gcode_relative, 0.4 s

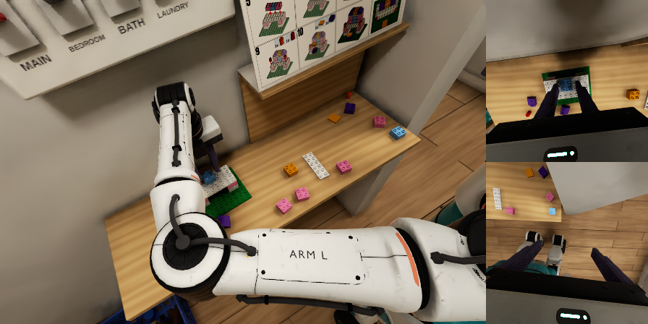R 299 -197 282, 0 0 -100, 0 -100 0, 128. L 488 476 89, 1 1 -100, 12 -99 -1, 43. Base. Camera 81 463 652, 56 -13 -82, -39 -91 -13

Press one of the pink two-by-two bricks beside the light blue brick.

T2 G91 G1 X-42.4 Y-42.4 Z11.0 A-0.1 B0.4 C-22.8 S45.5
